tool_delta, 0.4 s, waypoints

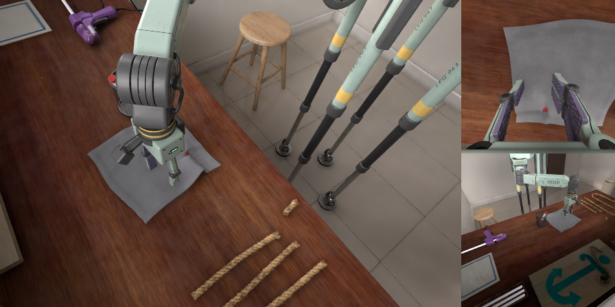R -90 520 285, -1 100 -1, -69 0 73, 50. Camera 1312, 8 84 54, 100 -10 0

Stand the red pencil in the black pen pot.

R502496512500499501500
